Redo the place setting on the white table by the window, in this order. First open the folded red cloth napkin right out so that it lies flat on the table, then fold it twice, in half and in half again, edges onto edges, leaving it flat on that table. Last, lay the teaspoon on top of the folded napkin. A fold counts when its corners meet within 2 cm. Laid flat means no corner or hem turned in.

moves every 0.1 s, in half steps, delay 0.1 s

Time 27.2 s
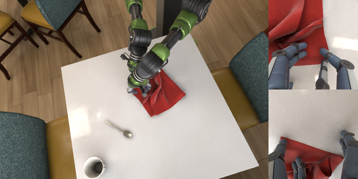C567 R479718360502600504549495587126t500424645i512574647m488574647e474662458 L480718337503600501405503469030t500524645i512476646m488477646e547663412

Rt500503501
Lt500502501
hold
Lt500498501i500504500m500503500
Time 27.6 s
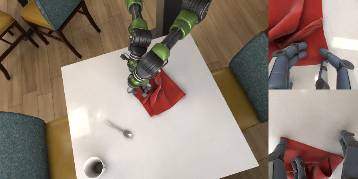C567 R479718360502600504549495587126t500424645i512574647m488574647e474662458 L480718337502600500405502469030t500523645i512476646m488477646e547663412

Rt500504502 Lt500497501i500505500m500504500
hold
Lt500496500i500505500m500504500
Lt500496500i500505500m500504500
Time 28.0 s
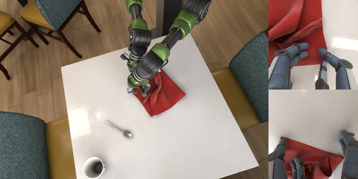C567 R479717360502600504549495587126t500424645i512574647m488574647e474662458 L480718337502600500405502469023t500520645i512481646m488480646e547663412

Lt500496500i500505500m500504500
Li500505500m500504500
L504508503t500497501i500505500m500504500
Lt500497501i500505500m500504500
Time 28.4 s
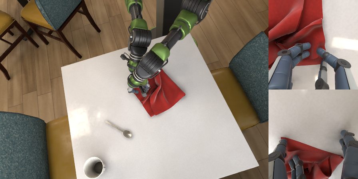C567 R479717360502600504549495587126t500424645i512574647m488574647e474662458 L480718337502600500405502469013t500516645i512487647m488485646e547663412

Lt500501501i500505500m500504500
Rt500504502 Li500505500m500504500
Li500505500m500504500
Rt500505502 Li500505500m500504500
